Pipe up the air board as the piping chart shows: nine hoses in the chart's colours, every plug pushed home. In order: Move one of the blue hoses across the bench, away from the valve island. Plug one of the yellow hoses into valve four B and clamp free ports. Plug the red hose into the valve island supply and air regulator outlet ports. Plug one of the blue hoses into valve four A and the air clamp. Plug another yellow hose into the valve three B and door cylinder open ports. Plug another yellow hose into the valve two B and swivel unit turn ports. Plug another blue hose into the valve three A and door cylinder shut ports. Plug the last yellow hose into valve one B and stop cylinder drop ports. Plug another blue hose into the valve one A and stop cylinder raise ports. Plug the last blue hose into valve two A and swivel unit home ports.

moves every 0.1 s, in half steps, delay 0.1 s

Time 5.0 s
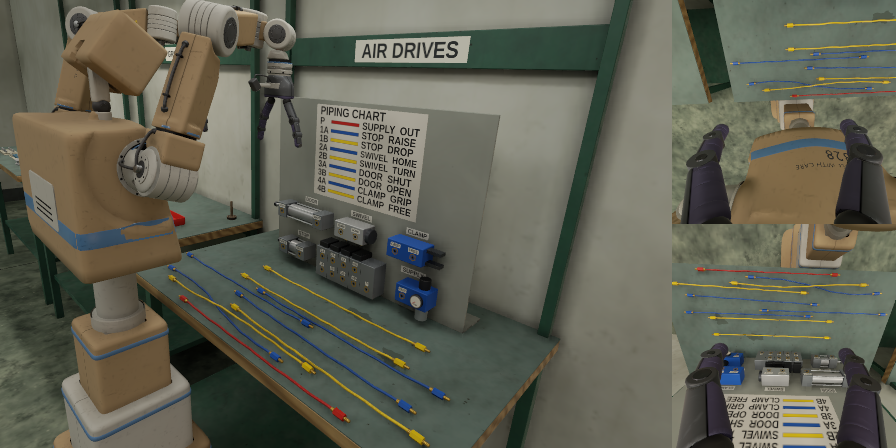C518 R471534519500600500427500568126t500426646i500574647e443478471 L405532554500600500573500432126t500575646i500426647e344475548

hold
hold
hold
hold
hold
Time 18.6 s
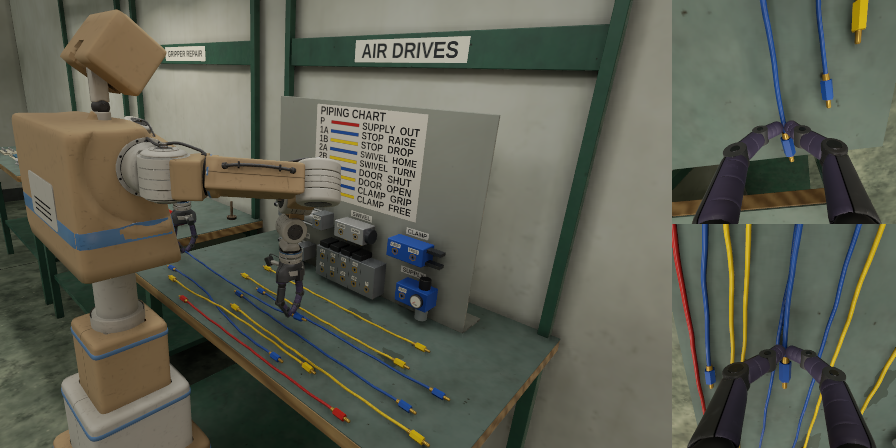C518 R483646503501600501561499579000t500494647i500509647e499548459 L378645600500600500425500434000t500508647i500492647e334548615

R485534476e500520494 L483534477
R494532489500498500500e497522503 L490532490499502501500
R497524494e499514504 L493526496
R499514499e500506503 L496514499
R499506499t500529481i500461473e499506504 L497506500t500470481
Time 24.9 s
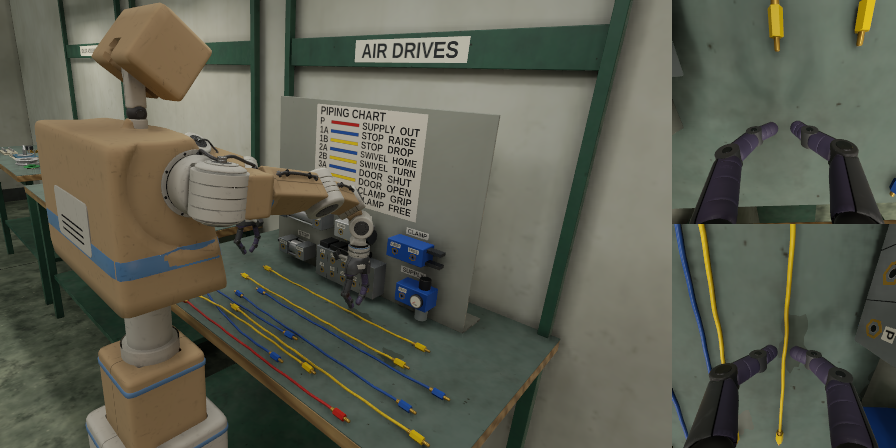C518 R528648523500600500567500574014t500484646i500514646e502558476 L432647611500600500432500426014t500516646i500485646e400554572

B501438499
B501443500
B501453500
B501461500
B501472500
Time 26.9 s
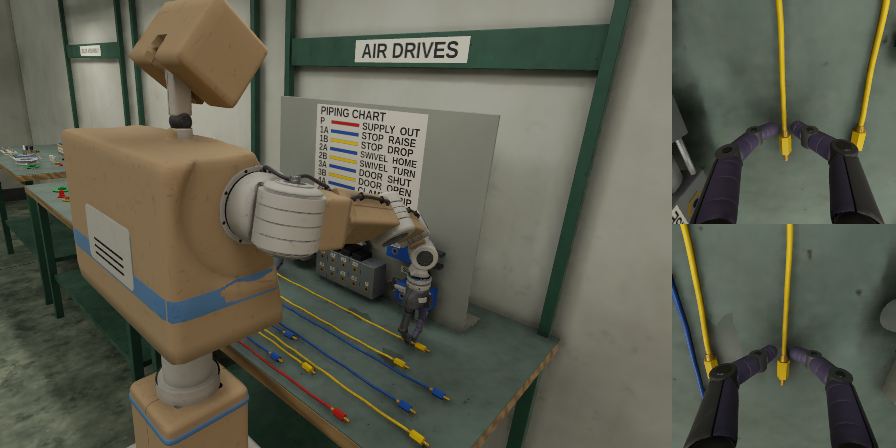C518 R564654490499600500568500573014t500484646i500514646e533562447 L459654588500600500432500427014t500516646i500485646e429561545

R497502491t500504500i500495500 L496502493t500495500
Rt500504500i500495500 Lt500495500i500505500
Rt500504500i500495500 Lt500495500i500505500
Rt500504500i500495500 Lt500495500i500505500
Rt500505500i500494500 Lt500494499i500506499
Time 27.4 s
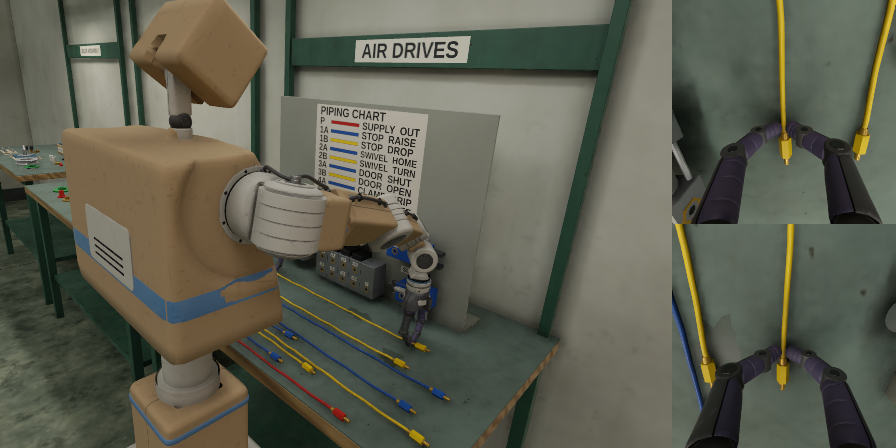C518 R564655490500600500568500573003t500489646i500509647e532563447 L459655588500600500432500427003t500510647i500490647e430562544

Rt500506499i500493499 Lt500498499i500507499
Rt500503498i500496498 Lt500487494i500517492
Rt500515493i500480490 Lt500477487i500531481
Rt500524487i500467479 L496496493t500469481i500541471
R496490493t500531482i500459471 L496490493i500540471
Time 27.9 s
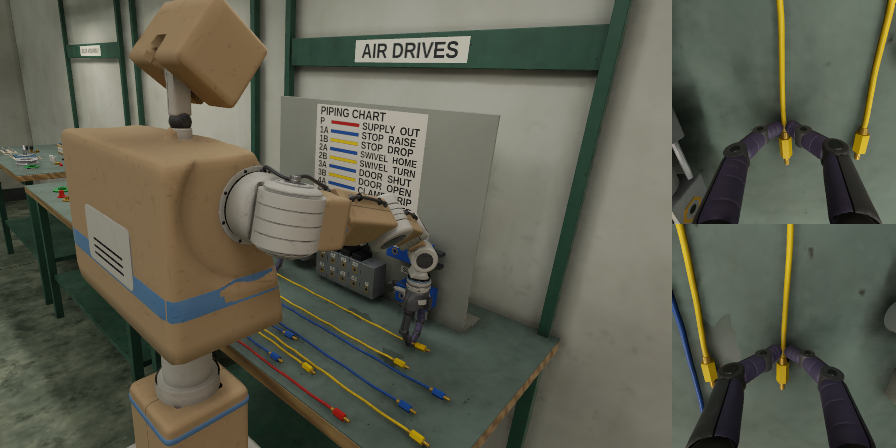C518 R564655490500600500568500573002t500490647i500508648e532563447 L459655588500600500432500427001t500510647i500492648e430562544

R496480493 L496480493
R496466493 L496466493
R496460490 L494458491
R496470490 L494468491
R496484490
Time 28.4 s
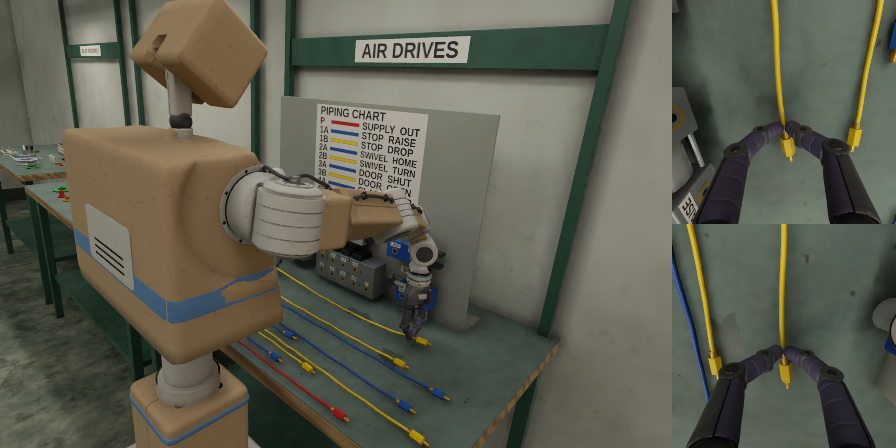C518 R564650491500600500568500573000t500491647i500507647e535558446 L459650588500600500432500427000t500509647i500492647e427557547

hold
hold
hold
hold
hold
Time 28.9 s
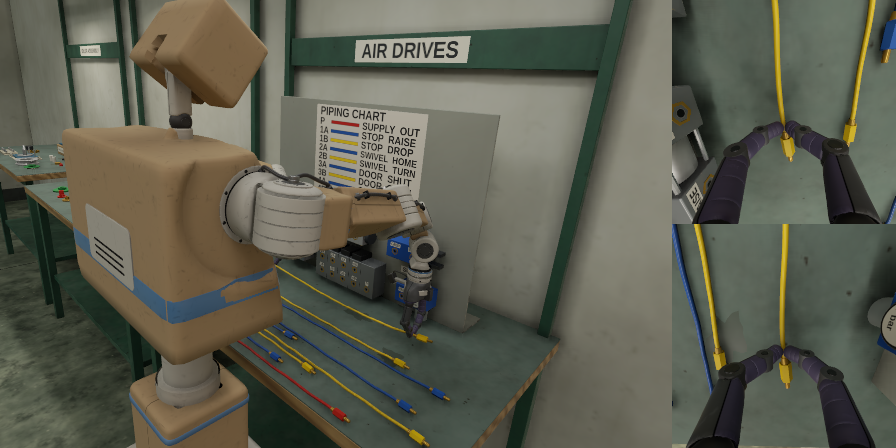C518 R564648491500600500568500573000t500491647i500507647e536557446 L459648588500600500432500427000t500509647i500492647e427556547

R493492487500498500500 L492490489500502500500
R487486484500494500500 L487484484500508500500
R480474477500486500500 L482470476500514500500
R473464473500480500500 L476458467500522500500
R469452469500474500500 L474448462500528500500
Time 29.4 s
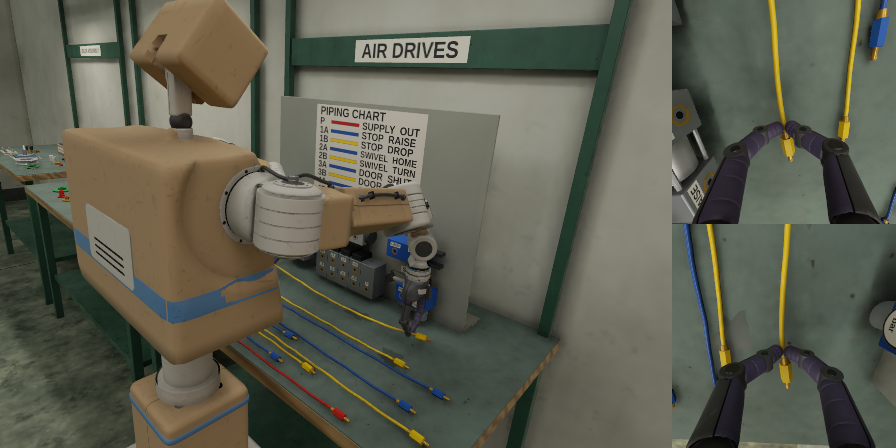C518 R562646489500600500564500577000t500491647i500507647e541554442 L457646586500600500428500431000t500509647i500492647e421552551

R468450467500472500500 L476446459500532500500
R472446471503470500500 L486442460501534496500
R480446477503468500500 L500442463503534494500
R492446486503468500500 L515442469503534492500
R502446490504468499500 L526442472504534490500
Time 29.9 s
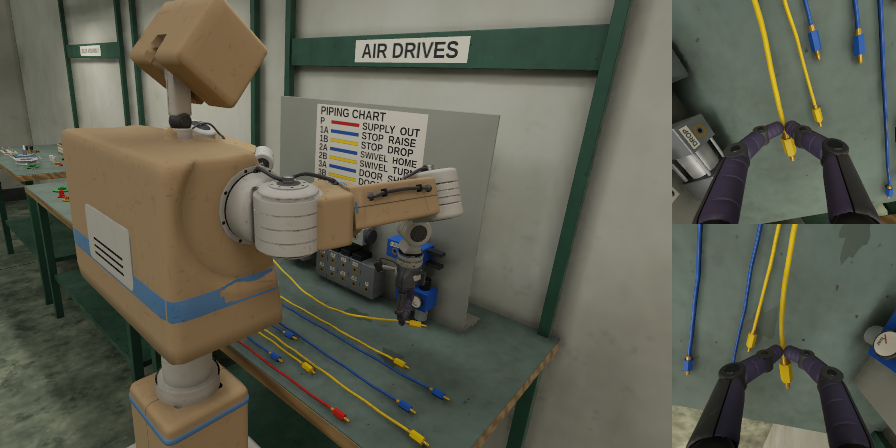C518 R555634483501600502543497590000t500491647i500507647e552543431 L454632578503600503412504454000t500509647i500492647e406541556

R509444494507468499500 L533442474506534489500
R511444497509468497500 L536444474504534487500
R513444499509468497500 L540446472506534486500e499470496
R511446500509468497500 L539454471506534486500
R507452504509466497500 L544470465507536487500
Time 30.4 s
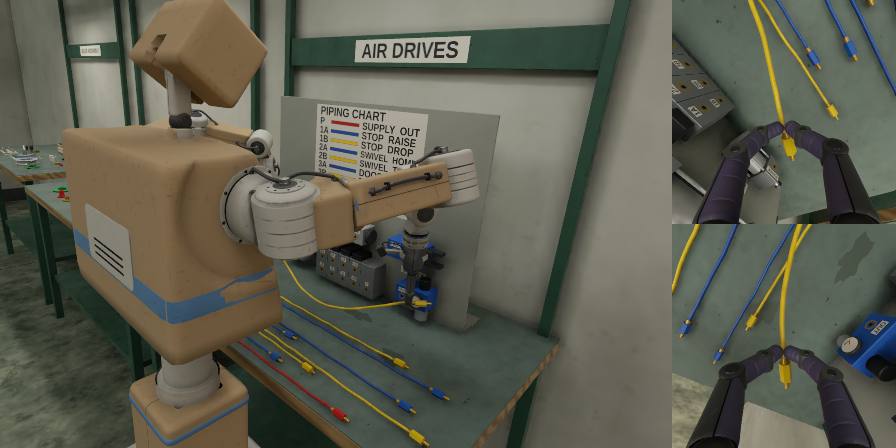C518 R557620482502600509516491598000t500491647i500507647e555534425 L463619571515599505403515482000t500509647i500492647e402533556

R501460510509466497500 L550492462506534486500i500539472
R496470518509468497500 L556516457506534486500
R488478522509468497500 L561532451506534486500
R484484527510468496500e493488507 L564540448506534486500
R483486528510468496500 L564544448507534485500
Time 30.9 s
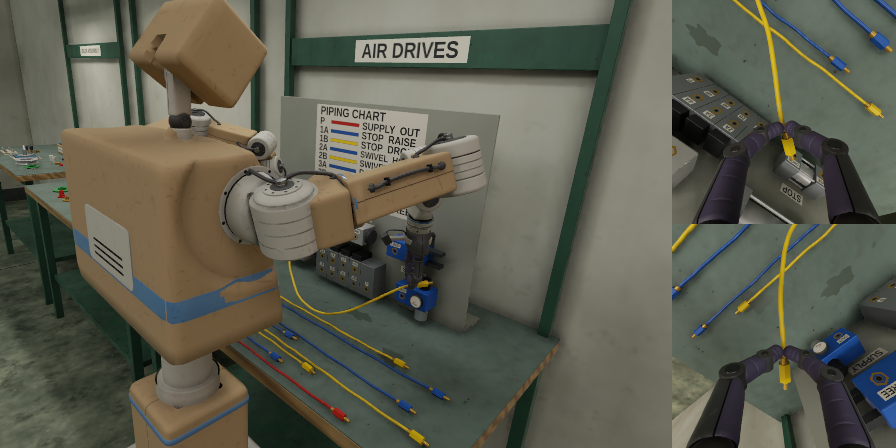C518 R557611486501599517486483598000t500491647i500507647e555529422 L477619562528596504405527514000t500509647i500492647e406534555

R480488528509468497500 L563546447507534485500
R478488529509468497500 L563546447507534485500e544534488
R480488531511466497500 L564548448507534485500
R481488529511466497500 L563548450507534485500
R481490529510468496500 L564548451506532486500
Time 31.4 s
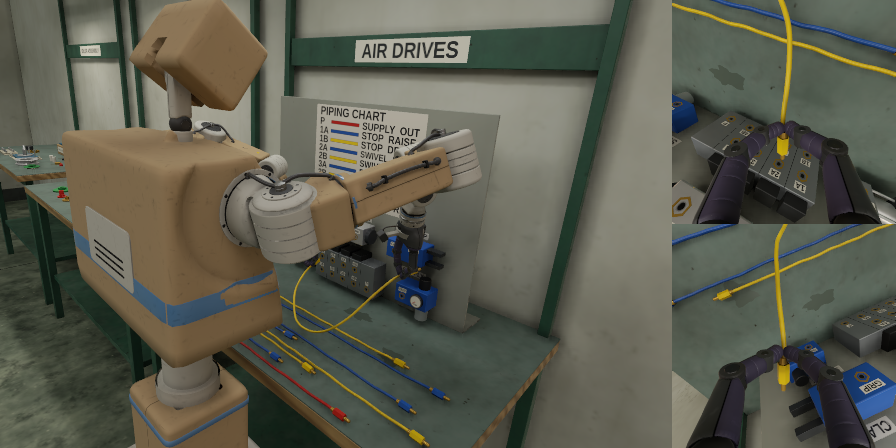C518 R553609495498597525458477587000t500491647i500506647e554527424 L494631549540592499418536544000t500508647i500493647e416543553

R481496527509470497500 L561552454507530487500
R484502524509472497500 L553552465506524489500
R487506518507478499500 L543550475504518490500
R491508511504484499500 L530540485503512494500
R494508506504490499500e496502513 L517528492
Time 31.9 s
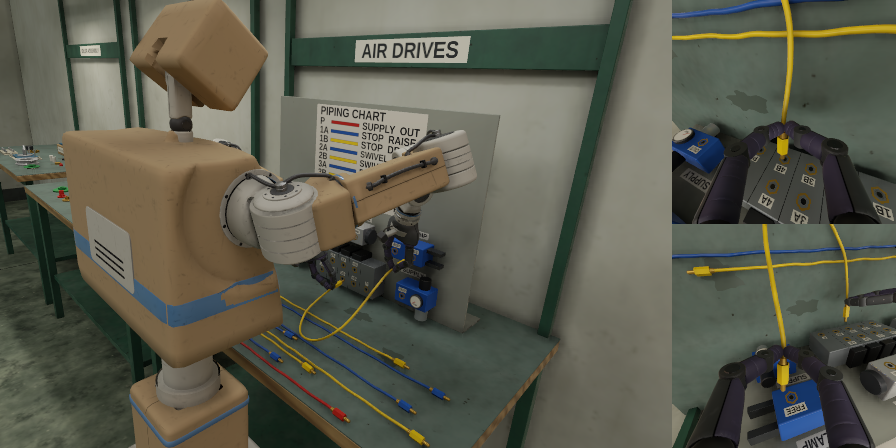C518 R549609502493595531436472572000t500491647i500506647e552528427 L510645539548588493434541564000t500508647i500493647e428555547

R499504501e497500508 L506512497
L500500497
hold
R497496497
L497498500501500499500
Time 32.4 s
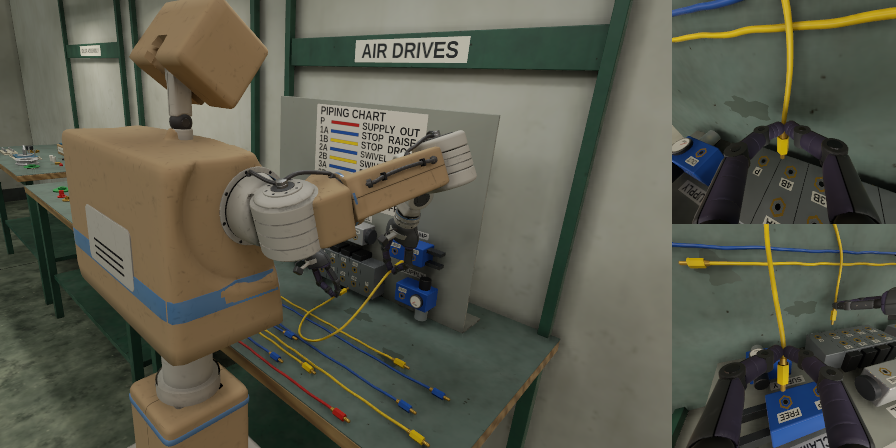C518 R549610503492594532433471568000t500491647i500506647e552528427 L512649538548587492436541565000t500508647i500493647e430558545

hold
hold
R497498497499500499500
hold
hold
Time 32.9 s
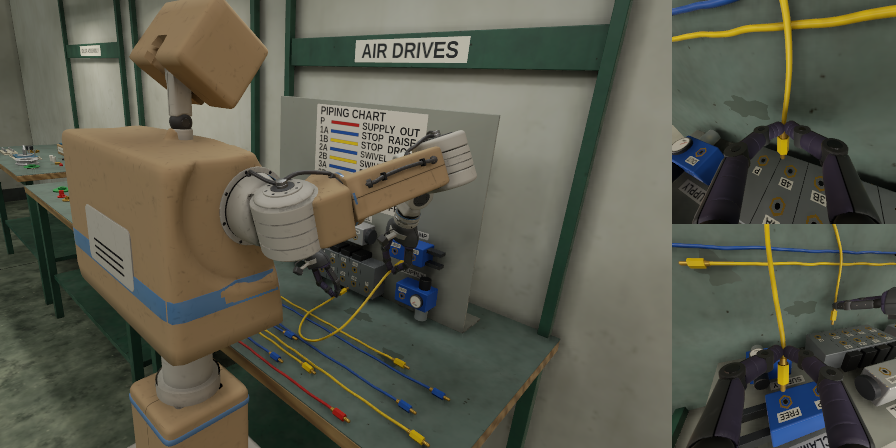C518 R549610503492594532433471568000t500491647i500506647e552528427 L512649538549587493437541566000t500508647i500493647e430558545

hold
hold
hold
hold
hold
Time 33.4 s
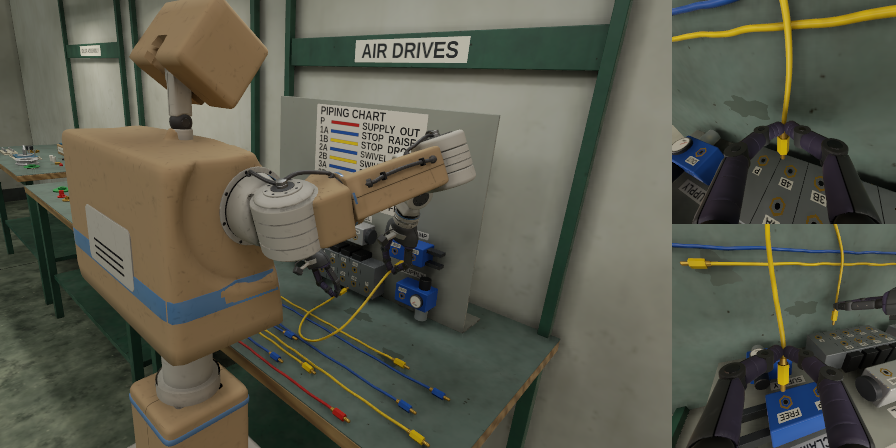C518 R549610503492595531433472568000t500491647i500506647e552528427 L512649538549587493437541566000t500508647i500493647e430558545

hold
hold
hold
hold
hold
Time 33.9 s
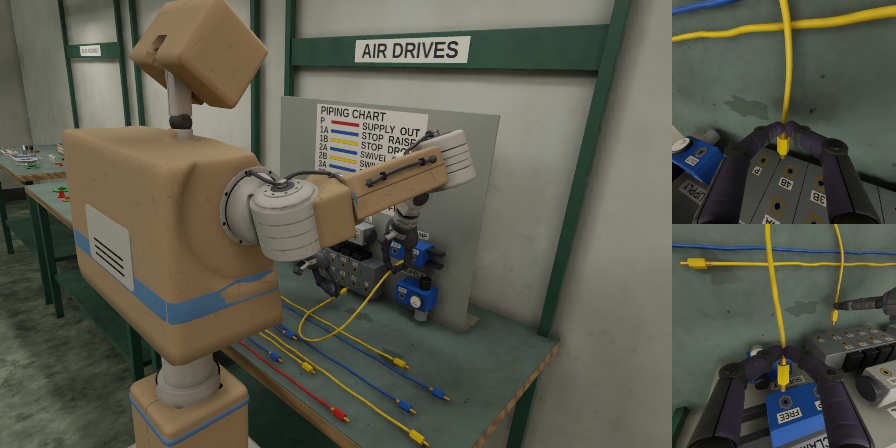C518 R549610503492595531433472568000t500491647i500506647e552528427 L512649538549587493437541566000t500508647i500493647e430558545

R504498507 L503496509
R511500517 L507496518
R515502524 L510498524
R512502524 L510498527
R508498517 L507498518
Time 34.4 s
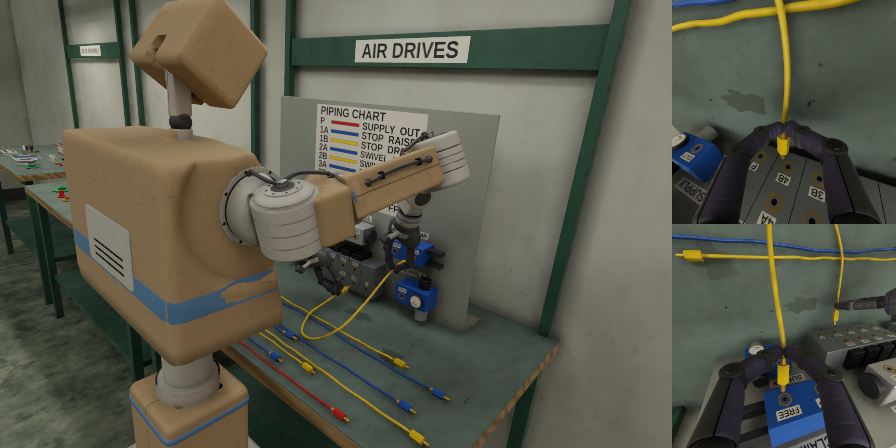C518 R551611506492595531433472569000t500491647i500506647e550529431 L514649541549587493437541566000t500508647i500493647e431558544

R504498510 L503496511
R501498501 L500496503
hold
hold
hold
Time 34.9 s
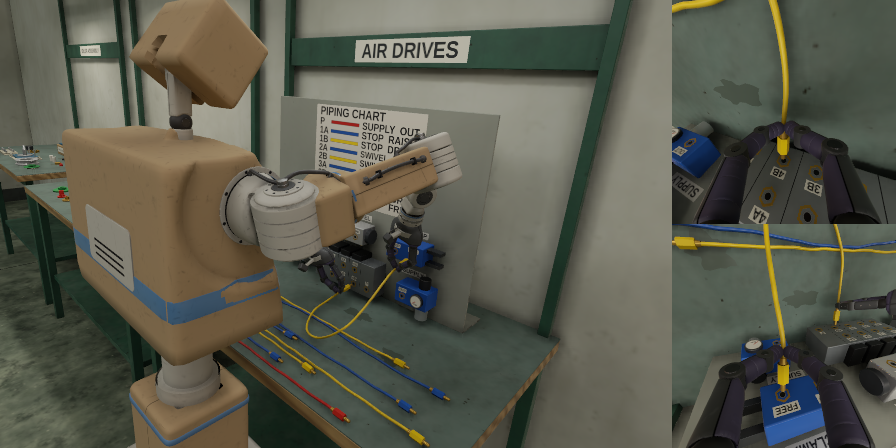C518 R553611509492595531433472568000t500491647i500506647e548530434 L515649544549587493437541566000t500508647i500493647e433559543

hold
L497498500
L499498501
L499498501
hold
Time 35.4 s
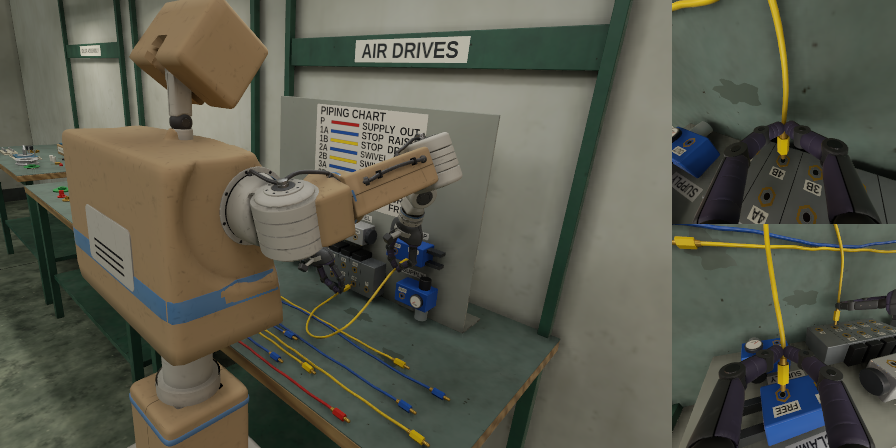C518 R553611509492595531433472568000t500491647i500506647e548530434 L515649545549587493437541566000t500508647i500493647e433559543

hold
hold
hold
hold
hold
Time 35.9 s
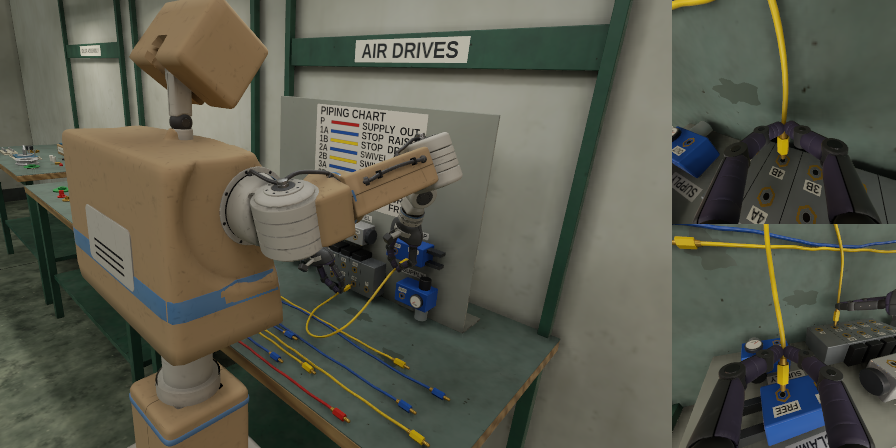C518 R553611509492595531433472568000t500491647i500506647e548530434 L515649545549587493437541566000t500508647i500493647e433559543

hold
hold
hold
hold
hold
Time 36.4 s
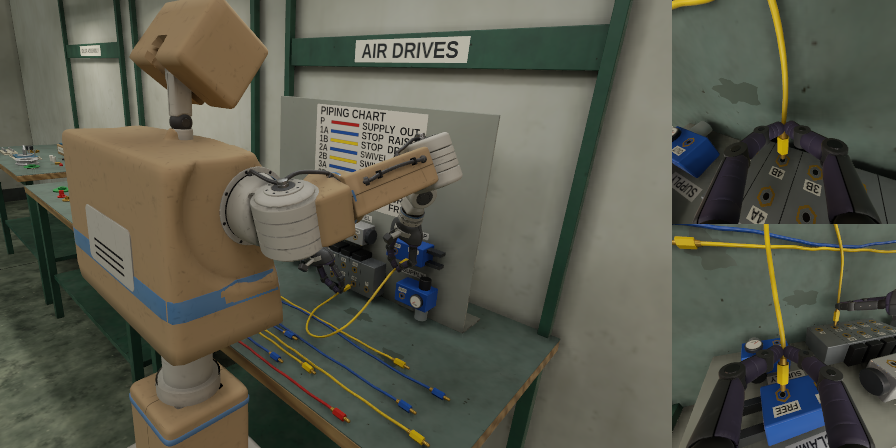C518 R553611509492595531433472568000t500491647i500506647e548530434 L515649545549587493437541566000t500508647i500493647e433559543

hold
hold
hold
hold
hold
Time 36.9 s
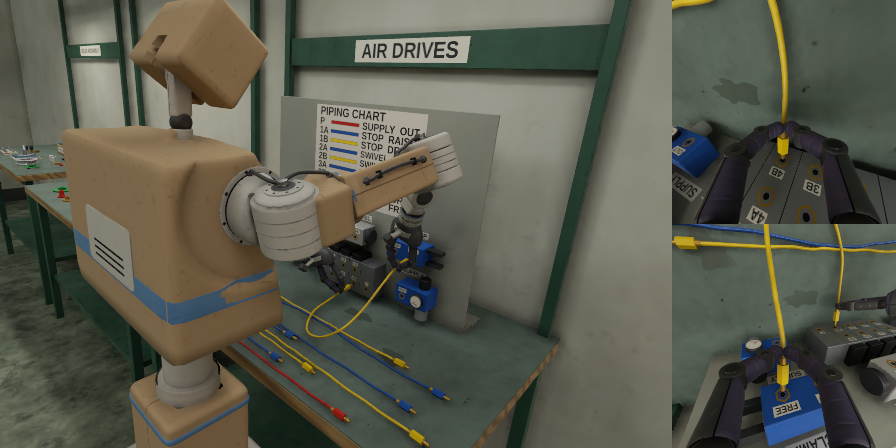C518 R553611509492595531433472568000t500491647i500506647e548530434 L515649545549587493437541566000t500508647i500493647e433559543

hold
hold
hold
hold
hold
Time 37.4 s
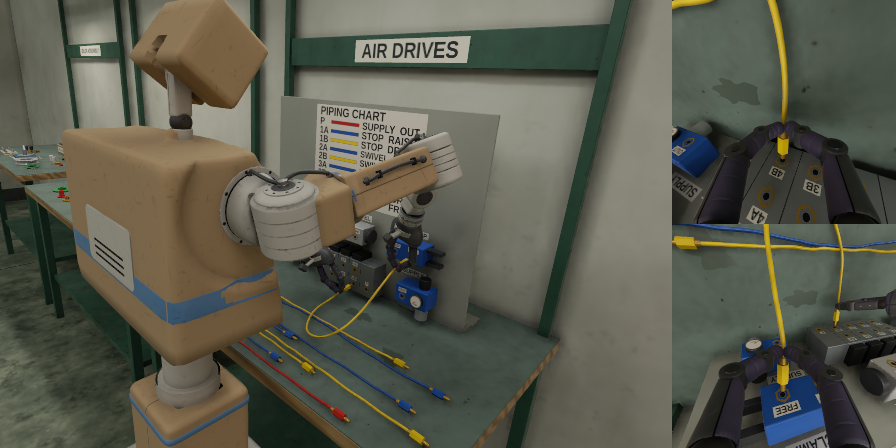C518 R553611509492595531433472568000t500491647i500506647e548530434 L515649545549587493437541566000t500508647i500493647e433559543

hold
R500496500 L500496500
R504496504 L504496501
R507498507 L506498503
R506498506 L506498506
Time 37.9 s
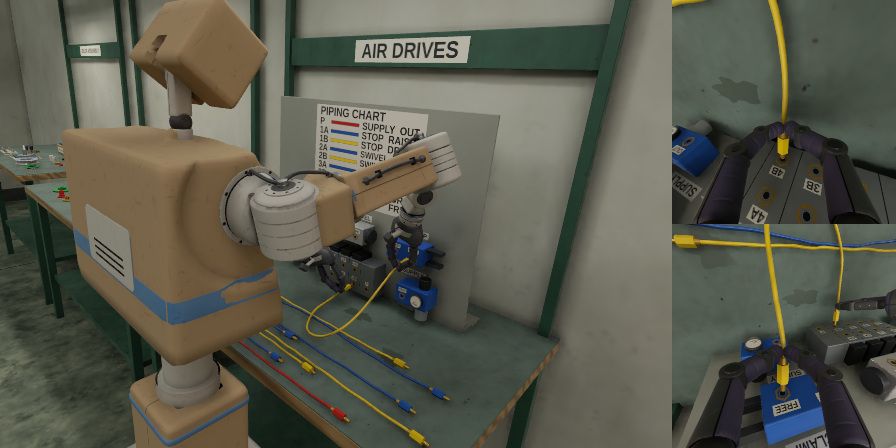C518 R553611510492595531433472568000t500491647i500506647e548530434 L516649545549587493437541566000t500508647i500493647e433559542

R504498504 L503498506
R503496503 L501496504
R501490499 L501490501
R503482494 L503484500
R504476493 L503480500
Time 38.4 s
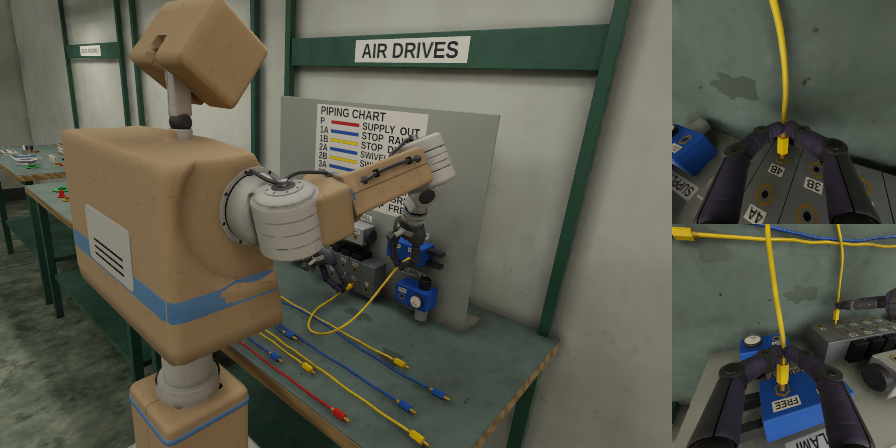C518 R555611512492595531433472568000t500491647i500506647e546531436 L517649547548587493437541566000t500508647i500493647e435560541

R507476496 L504480501
R510482502 L508486506
R511490509 L513490510
R514496511 L514494514
R515498513 L514496517
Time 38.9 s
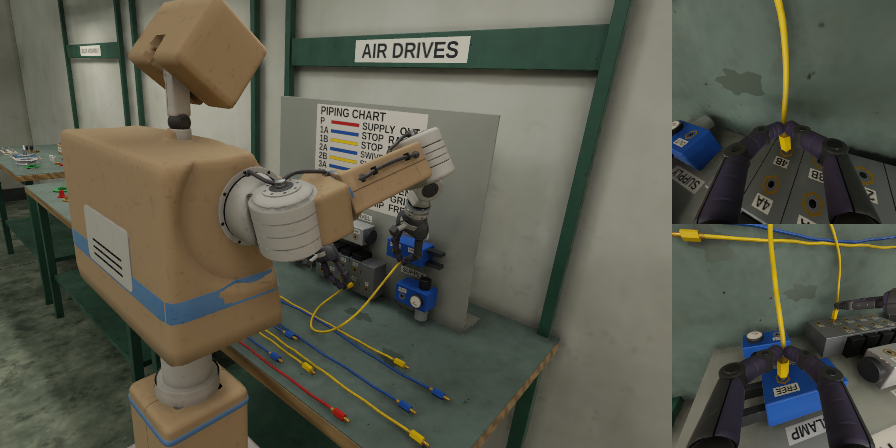C518 R556607511492595531433472568000t500491647i500506647e545529437 L518646547548587492437541566000t500508647i500493647e436558540

R518496516 L515496521
R521494521 L520494523
hold
R514498511
L511494514
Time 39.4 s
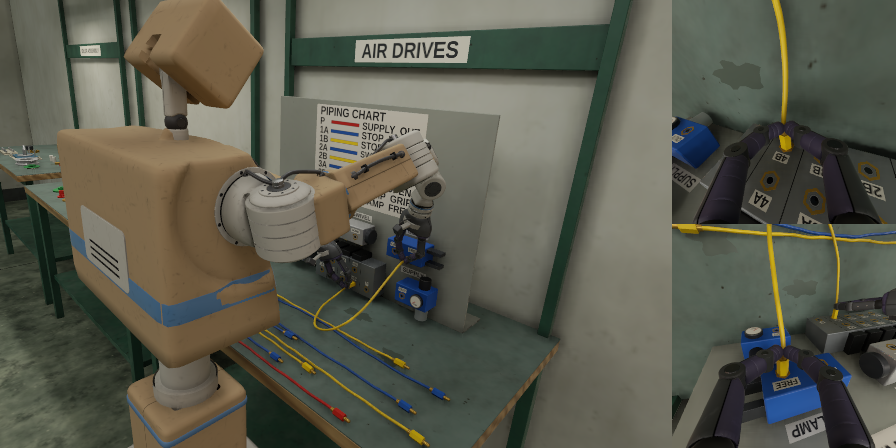C518 R558607514491595530433472568000t500491647i500506647e540532442 L520647549548588491437541566000t500508647i500493647e440560536

L511494514
hold
Rt500529482 Li500538473
R511494509t500521488i500471481 L510494513t500479488i500529482
R508494506t500506496i500491494 L507494510t500495495i500509494
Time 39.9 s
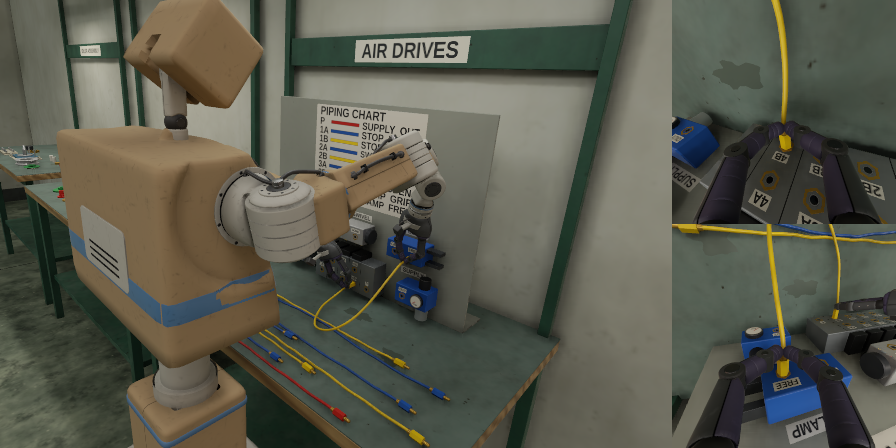C518 R558607514491595530433472568000t500491647i500506647e540532442 L520647549547588491437541566000t500508647i500493647e440560536

R504496501t500495499i500507499 L506494506t500506499i500494500
R503496497t500494499i500509499 L503496503t500507499i500492500
R499496493t500493500i500510501 L500496500t500507500i500490501
R489494486t500496500i500506501 L490496490t500506501
R487482481t500499500 L483482488t500501501
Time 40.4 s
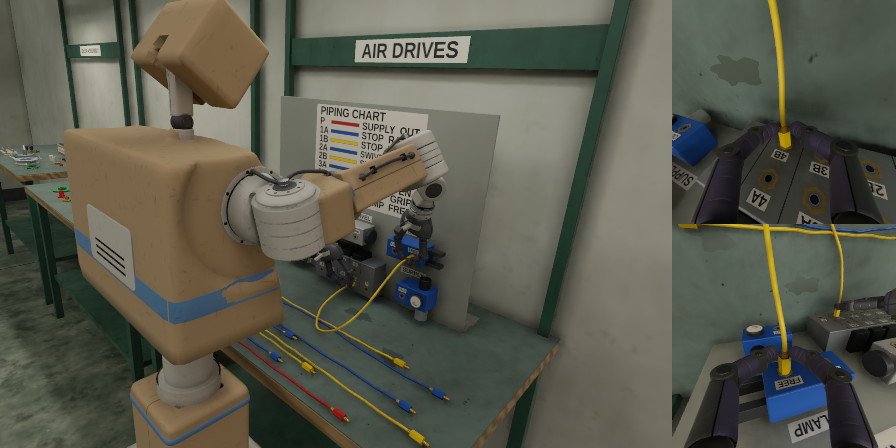C518 R559608514492595531433472569012t500485646i500513646e543530440 L521647550548587493436541566011t500515645i500487646e439559538

R489474480t500501500i500499500 L475472491500498500500i500500501
R490464473499504501500i500499500 L465464493497494503500t500498500i500501500e471466525
R488462464494508503500 L451462492496490504500i500502500
R479464453493512504500 L436466489493482507500
R468476442490516504500 L424476485490474510500
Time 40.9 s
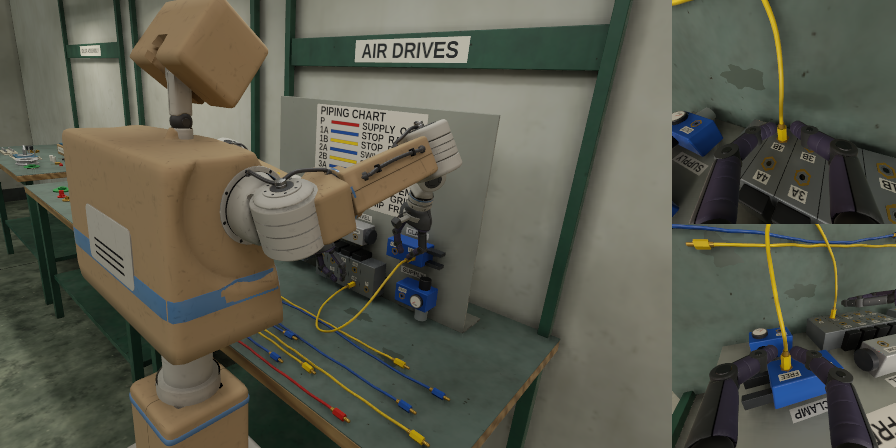C518 R557600507493595530436473572013t500485646i500515646e547525433 L513640548548588494432541561014t500515646i500484647e431553545

R460488430487522504500 L418490482490470513500
R454500425486526505500 L415498479490468513500
R450508423484526507500e517496469 L414504478489466514500
R451516424484526507500e514500475 L414504478489466514500
R453524429484526507500e512508483 L414504478489466514500
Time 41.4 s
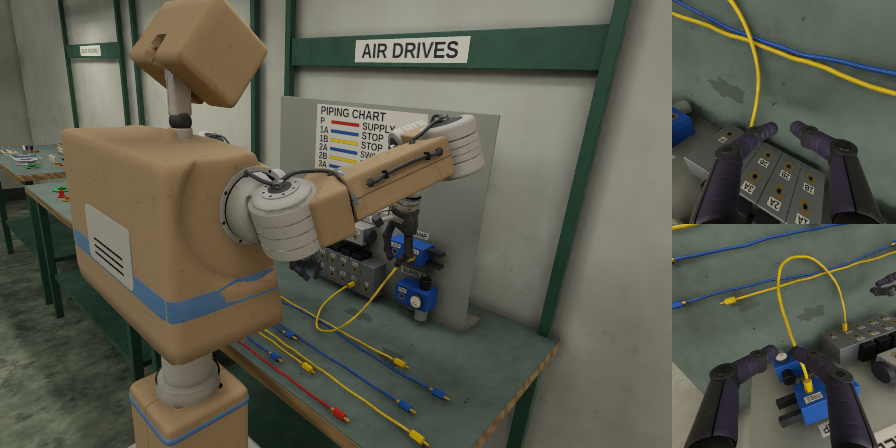C518 R546599490495598521453479585013t500485646i500514646e553522422 L492639543540592499415537536014t500515646i500485647e416549553

R454534430484528507500e511516486 L413504476489466514500e462494512
R456540432484528507500e507510490 L413504476489466514500
R458544434484526507500e506510494 L415504479489466514500
R460548436484526507500 L415504479489466514500
R460550436484526507500 L414504478489466514500
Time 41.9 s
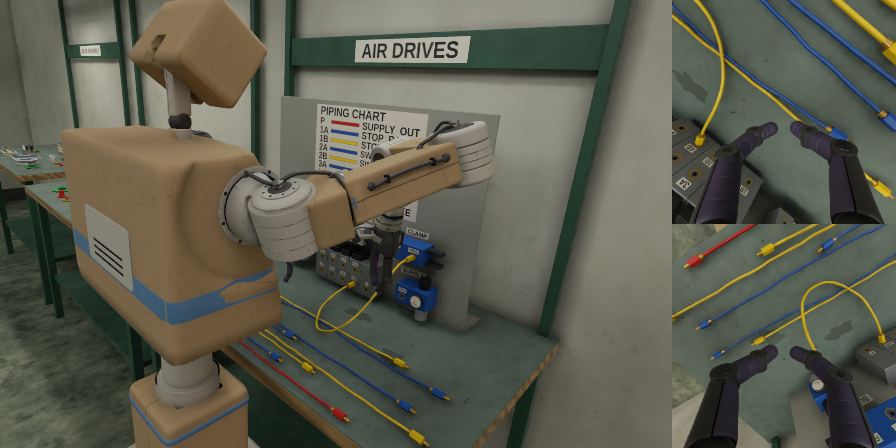C518 R535610472493599510476489596013t500485646i500514646e556523417 L469640538529596500404529505014t500515646i500485647e405548556

R460548436484526507500 L415504479490466515500
R458548437486526505500 L417502478490466515500
R458548437486526505500 L417502478489466514500
R460548436486526505500 L415504479489466514500
R461548437486526505500e506534500 L415504479489466514500e458496502
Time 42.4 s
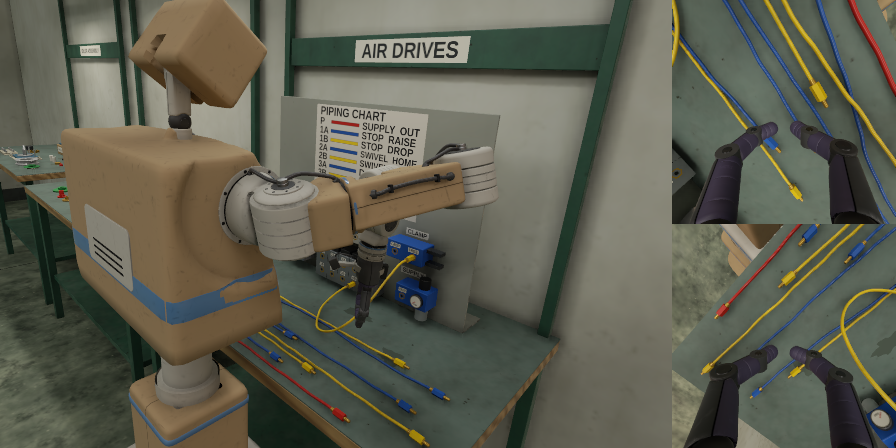C518 R525623456490599499500501600013t500485646i500514646e559532416 L447641533518598498405517473014t500515646i500485647e394549558

R461548437486526505500e503534500 L415504479489468514500
R460548436486526505500 L417502478490468513500
R461548437486526505500 L417504478490466513500
R460550436486526505500 L417504478489466514500
R461548440486524505500 L421508479489468514500
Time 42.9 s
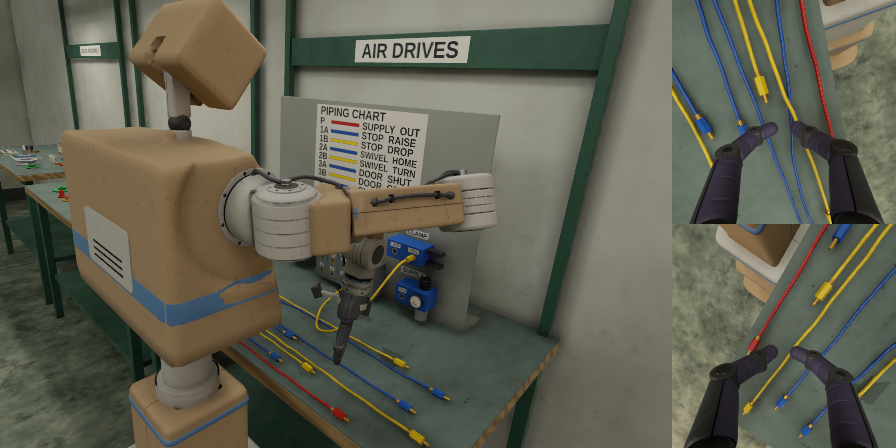C518 R516635441485598490521513597013t500485646i500514646e561542415 L428643528509599493415505447014t500515646i500485647e380550557

R468546447489522506500 L432512482491472511500
R474542459490518504500 L446516485493476510500
R482532470494512503500 L468516490496482507500
R489522483496506501500 L483512491497490506500
R494510491499504501500 L493506496
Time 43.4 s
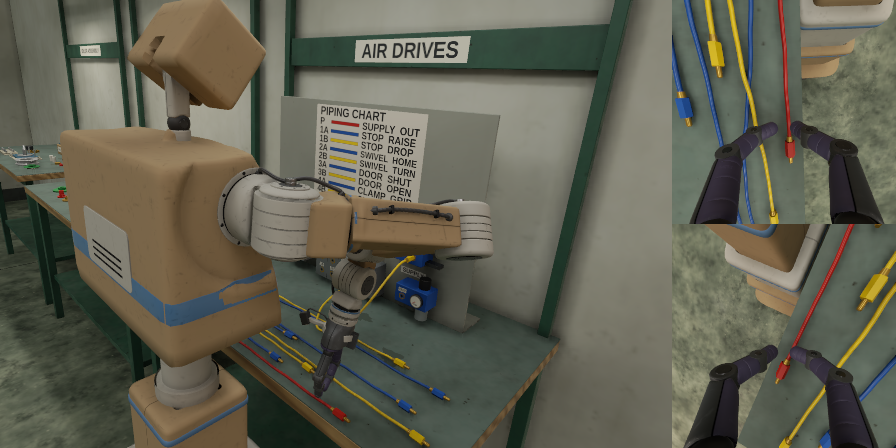C518 R508647429478596484537524590013t500485646i500514646e561554413 L412647524502599487431492428014t500515646i500485647e368552554

hold
R500498497
hold
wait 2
R501498499 L503498497
hold
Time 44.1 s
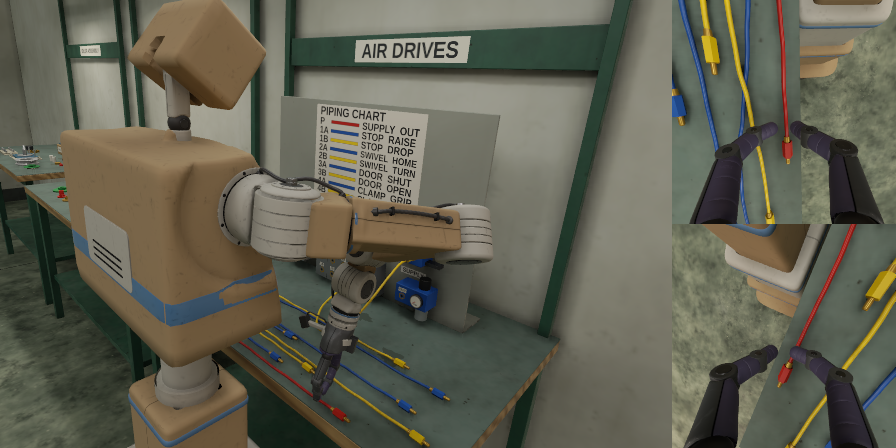C518 R507648429478596484538524589013t500485646i500514646e561556413 L411648524502599487431491428014t500515646i500485647e368552554

R501498499
hold
hold
hold
R509504497 L491502503
R517510495 L484510507500498500500
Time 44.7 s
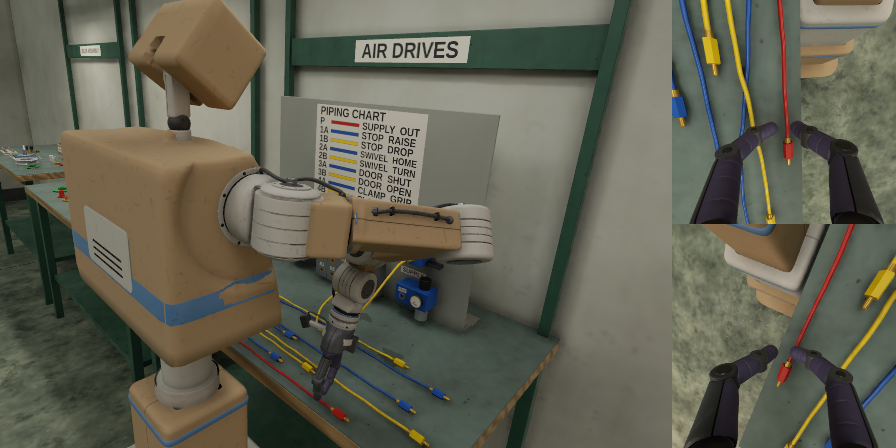C518 R508648429478596484538524589013t500485646i500514646e561555413 L411648524502599487431491428014t500515646i500485647e369553554

R521512493 L479514510
R521512493 L479514510
R517512495 L483516508
R509514494 L490516504e499500499
R501512496 L494512500
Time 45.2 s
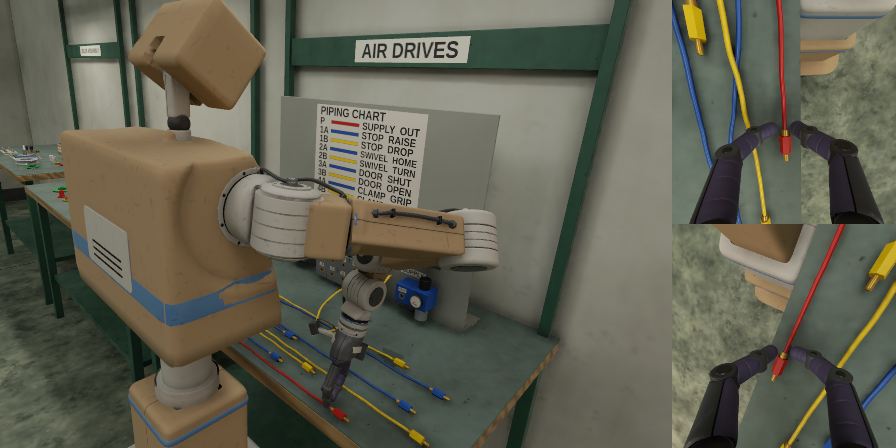C518 R512651428478596483538524589013t500485646i500514646e562557409 L407652526502599486432491427014t500515646i500485647e363554552

R499510496t500504500i500495500 L497508497t500495500i500505500
R497508497 L499506496
R497506497t500504500 L501504496t500495500i500505500
Rt500504500i500495500 L500502497t500495500i500505500
R500502497t500504500i500495500 L500500497t500495500i500505500
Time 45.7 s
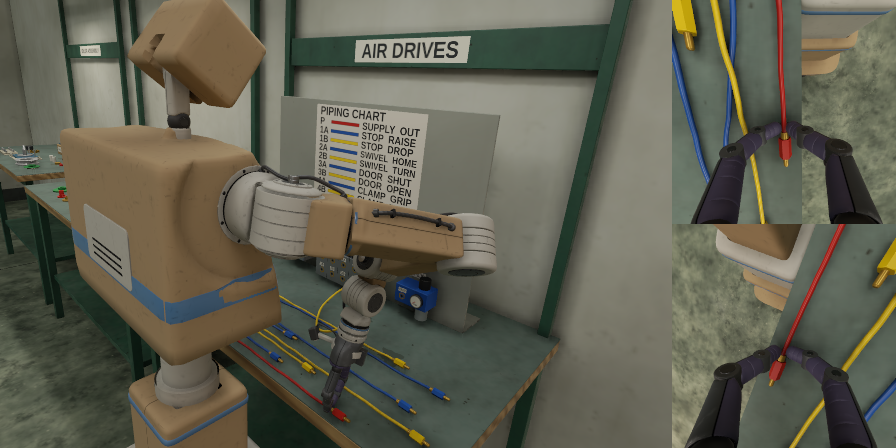C518 R512654428478596483538524589004t500489646i500510646e561559409 L406655526502599487432491427004t500510646i500490647e364554552

Rt500504500 Lt500495500i500505500
Rt500505500i500495500 Lt500494499i500506499
Rt500506500i500494500 Lt500493497i500509496
Rt500506498i500492497 Lt500482491i500524487
Rt500518491i500476487 Lt500473484i500537476
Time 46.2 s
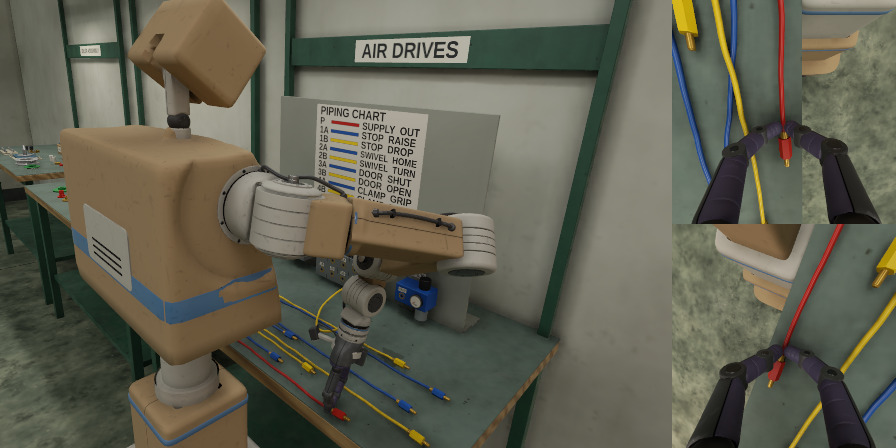C518 R512654428478596484538524589000t500491648i500507648e561559409 L407655527502599487432492427001t500508647i500491647e364554552

R499500496t500528484i500463475 L499498496t500471482i500540472
R499492496t500530481i500460470 L497492497
R500484497i500460471 L497482497
R500470497t500527484i500463474 L499468499
R500462497t500521488i500470482 L500462497
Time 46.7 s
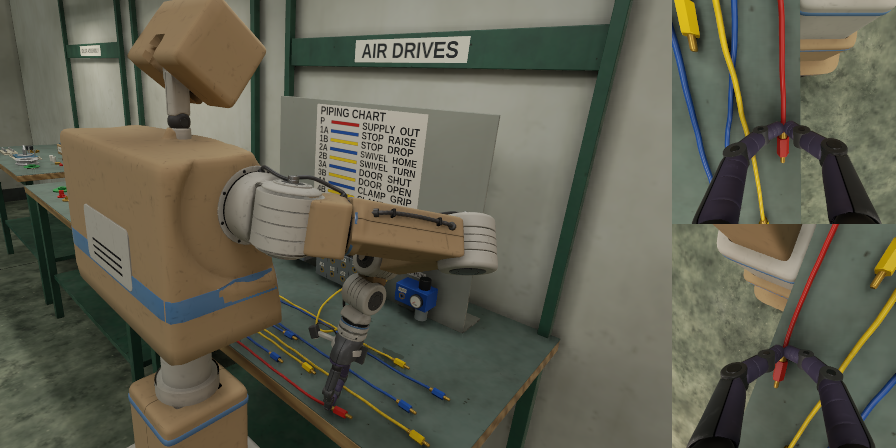C518 R512653428478596484538524589000t500493647i500506647e562558409 L406653526502599487432491427000t500507647i500493647e363554552

R500472497t500515493i500479489 L499472499t500474484i500535476
Lt500476486i500532480
R500496497 Lt500482491i500524487
L501498499t500485493i500520490
hold
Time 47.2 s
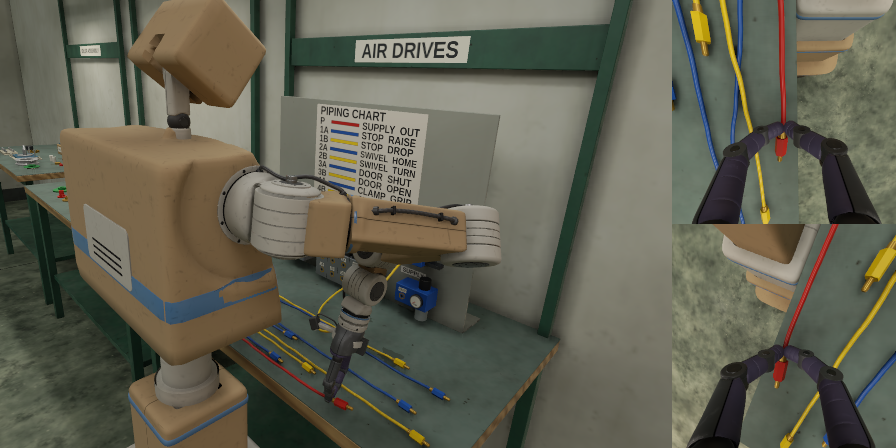C518 R512648428478596484538524589000t500492647i500507648e562555408 L406648526502599487432491427000t500508647i500493647e362552552

hold
hold
hold
R503492503499500499500 L503492500501502501500
R506486509497500497500 L508486506501506501500
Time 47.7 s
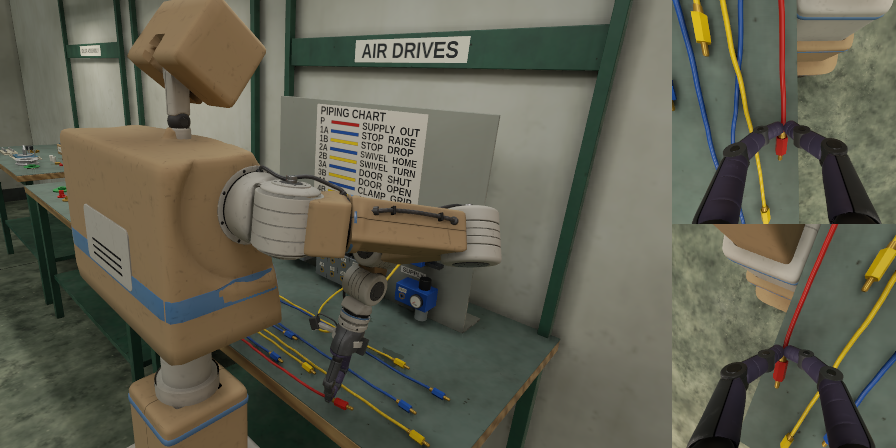C518 R512648428478596484538524589000t500492647i500507648e562555408 L406648526502599487432491427000t500508647i500492647e362552552

R513474519494502494500 L518476510501514504500
R518464527490502493500 L524466516503520509500
R525454534489500491500 L534458520504526510500
R528448537492498491500e487446544 L539452523506528511500
R531446537497494491500e485436534 L544450522506530509500e576462515
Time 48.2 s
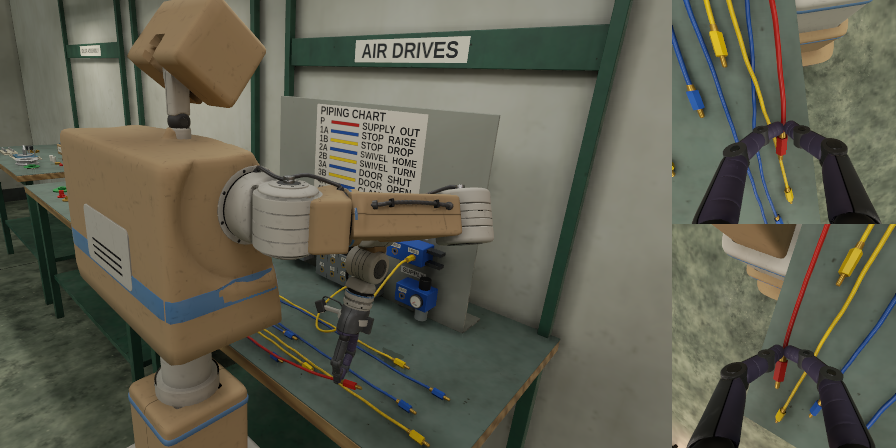C518 R517640434483596477540528587000t500492647i500507648e561549415 L412641531494599489422489439000t500508647i500492647e371548555

R534446534504486493500e490440515 L546450519504530504500e569452511
R538446533514480495500e497448494 L549450516506530497500e557450501
R539448532521474496500 L554448512507528493500e542448501
R539450529523472497500 L556448509507528487500e535450493
R542450529523470497500 L561448508507528485500
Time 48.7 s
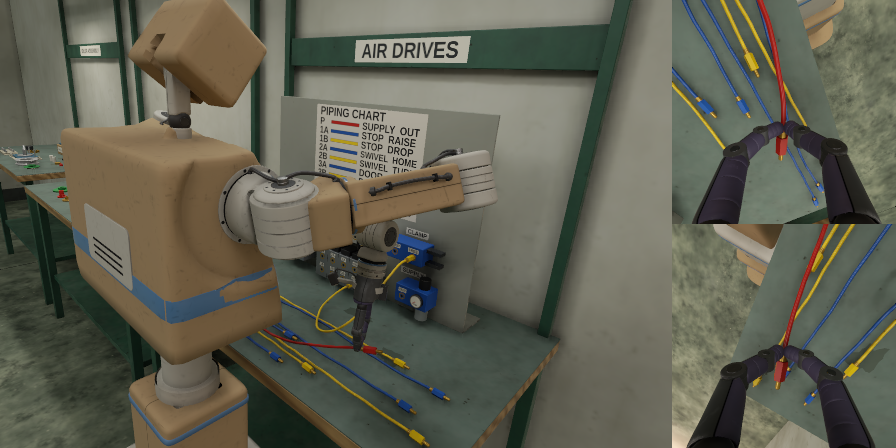C518 R527627444491598485527517595000t500492647i500507648e559534416 L425629536493600497408492460000t500508647i500492647e386537557

R541450527524472496500 L558452508507528485500
R541450530525472497500 L558452508507528485500
R538456533525470497500 L561452508506528483500
R536462534525470497500 L564456505506528483500
R534472537525472497500 L566470502509528483500
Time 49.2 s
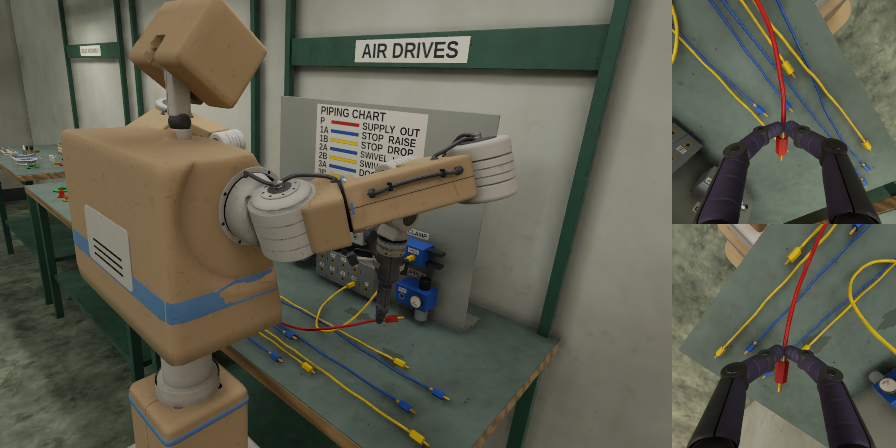C518 R536616452494600503504498600000t500492647i500507648e561527405 L439618539505600502402506482000t500508647i500492647e390528556

R531480540524472499500 L569484497509526483500
R526488544524470499500 L575498491507526482500
R525492546525470497500 L581508488506528483500
R524494544525472497500 L582514487506528483500t500482491i500524487
R524494544525472497500 L582516484507528482500t500480489i500528484
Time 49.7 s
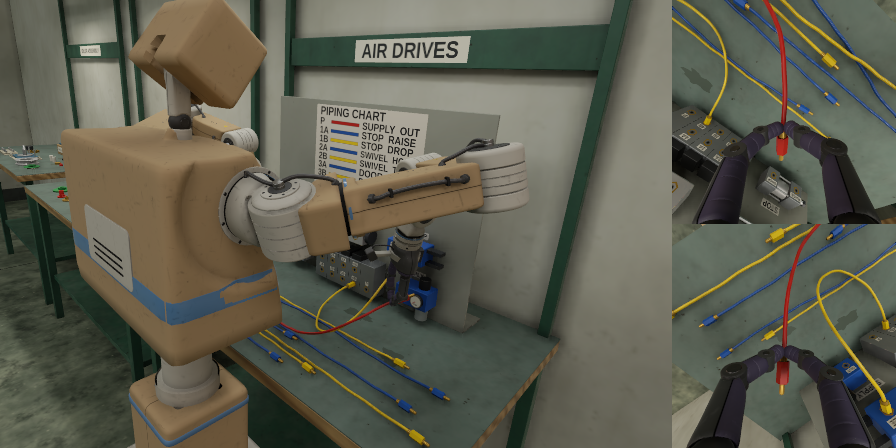C518 R544612464492597522478476595000t500492647i500507648e563528398 L459615538521598505402520507000t500508647i500492647e399528555

R522494546525472497500 L581518483507526482500t500477487i500531481
R523496547525472497500 L582518484507526482500t500475485i500534478
R523496547525470497500t500518491i500474486 L584518485507528482500t500472483i500537475
R523496547525470497500t500521489i500471483 L584518485507528482500t500471482i500538473
R519498545525472497500t500523487i500467479 L582518487507528482500e544524488
